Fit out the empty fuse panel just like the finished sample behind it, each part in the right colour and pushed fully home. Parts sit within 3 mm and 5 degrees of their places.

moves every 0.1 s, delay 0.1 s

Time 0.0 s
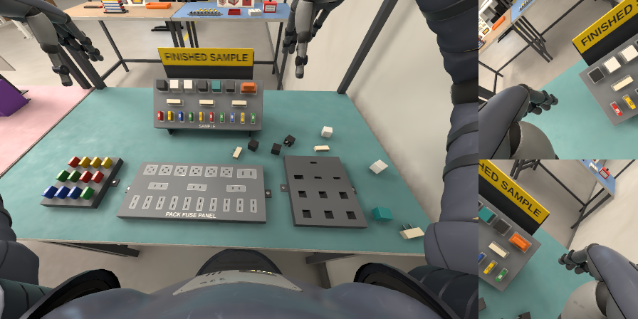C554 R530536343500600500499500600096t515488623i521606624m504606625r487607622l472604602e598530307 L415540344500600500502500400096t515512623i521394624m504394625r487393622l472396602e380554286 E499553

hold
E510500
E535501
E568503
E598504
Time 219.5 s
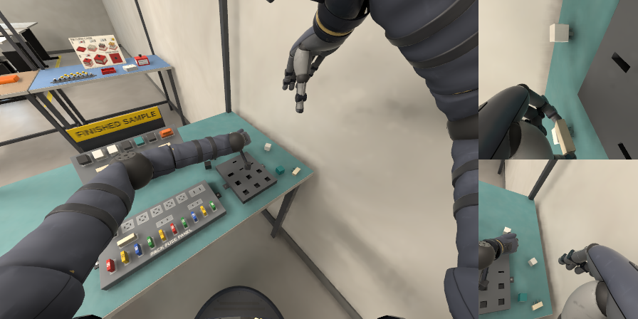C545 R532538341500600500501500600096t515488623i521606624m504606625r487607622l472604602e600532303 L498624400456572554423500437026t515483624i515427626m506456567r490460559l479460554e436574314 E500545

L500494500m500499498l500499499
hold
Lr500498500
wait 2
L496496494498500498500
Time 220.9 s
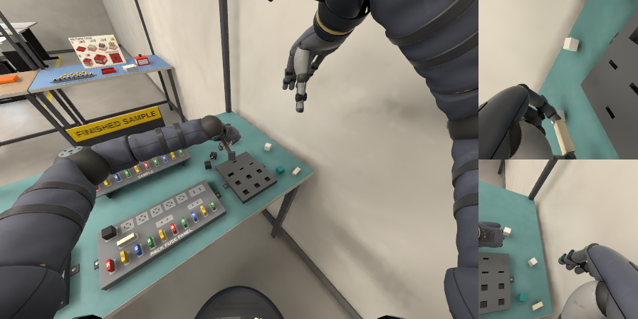C545 R532538341500600500501500600096t515488623i521606624m504606625r487607622l472604602e600532303 L487611380474590534421500438027t514483624i515427625m506455564r490458557l478459552e409566308 E500545

L479496471487501491500
L478499471487501491500
L478499472486501491500t501485498
L479499472486500490500
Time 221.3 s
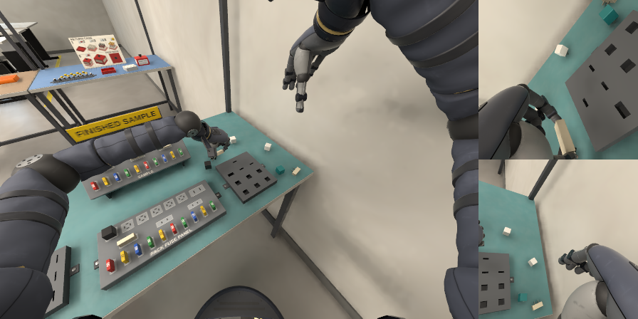C545 R532538341500600500501500600096t515488623i521606624m504606625r487607622l472604602e600532303 L478609367487598517420500440027t514483624i515427625m506455563r490457556l478459551e397566300 E500545

L479499471486500490500e473499478
L478499470487501491500
L478499470487501491500
L478500470487501490500
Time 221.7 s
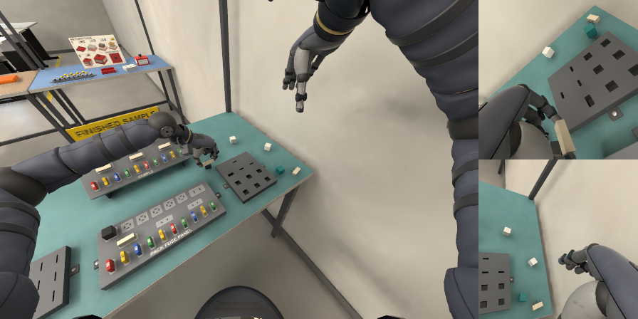C545 R532538341500600500501500600096t515488623i521606624m504606625r487607622l472604602e600532303 L469609354501600498420500440027t514483624i515427625m506455563r490457556l478459551e386566291 E500545

L478500470486501490500
L478500471486501491500
L479500471487501491500
L479500471487500491500
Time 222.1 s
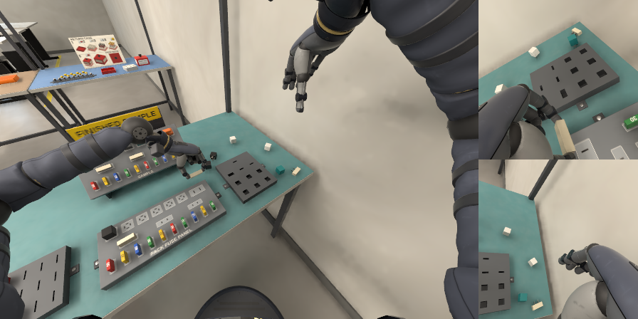C545 R532538341500600500501500600096t515488623i521606624m504606625r487607622l472604602e600532303 L461609340515597479419500442027t514483624i515427625m506455563r490457556l478459551e377567279 E500545

L479501471487500491500
L479501471487501490500
L479502471487501490500
L478507472487501491500
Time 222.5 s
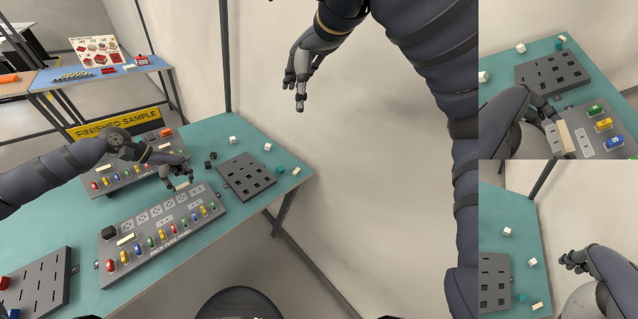C545 R532538341500600500501500600096t515488623i521606624m504606625r487607622l472604602e600532303 L452608327528588462418501442027t514483624i515427625m506455563r490457556l478459551e371567267 E500545

L477513473488501492500
L477517474488500492500t501487498i502512498l500499499
L477518475488500492500t500492499i501508499
L482519481491500494500t501493499i501507499l501500500
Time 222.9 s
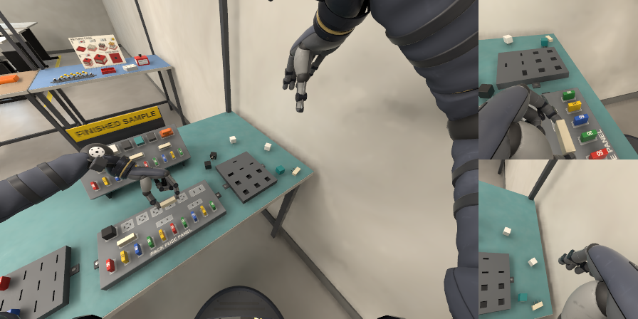C545 R532538341500600500501500600096t515488623i521606624m504606625r487607622l472604602e600532303 L442614314538576447418500442027t514483624i515427625m506455563r490457556l478458551e367567258 E500545

L488519488494500496500m500500501r500501501l501501501e499500495
L495517494
L499513499l500500501
L500507500500501500500t500490499i501509498
